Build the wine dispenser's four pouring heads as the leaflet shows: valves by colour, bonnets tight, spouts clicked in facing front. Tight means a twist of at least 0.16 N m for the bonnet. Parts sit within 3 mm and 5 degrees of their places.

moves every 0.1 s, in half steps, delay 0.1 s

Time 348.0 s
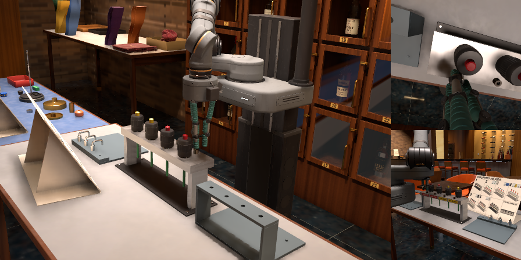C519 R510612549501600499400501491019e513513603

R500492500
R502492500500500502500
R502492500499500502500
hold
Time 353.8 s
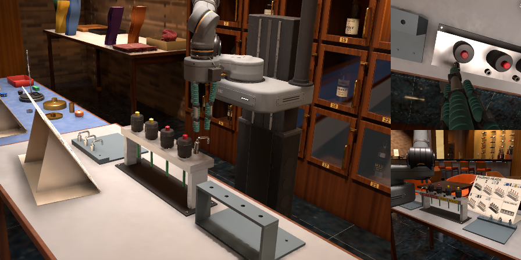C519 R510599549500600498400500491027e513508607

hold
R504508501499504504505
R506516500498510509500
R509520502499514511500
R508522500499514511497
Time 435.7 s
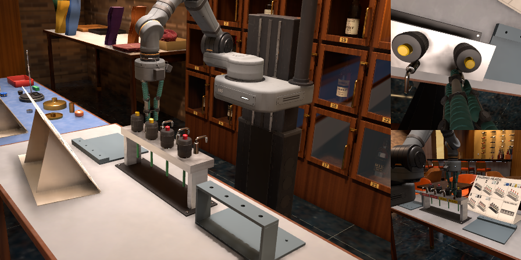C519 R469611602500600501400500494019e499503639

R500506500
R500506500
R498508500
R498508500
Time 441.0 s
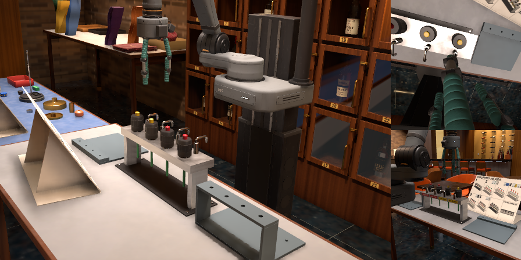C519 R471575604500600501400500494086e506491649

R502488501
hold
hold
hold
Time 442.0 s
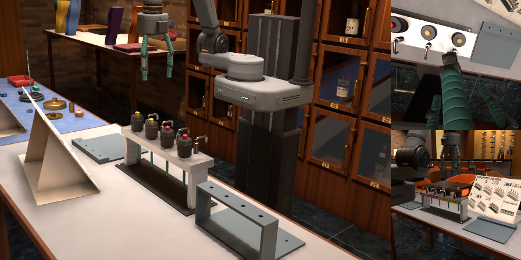C519 R471573604500600502400501494090e506491649

done
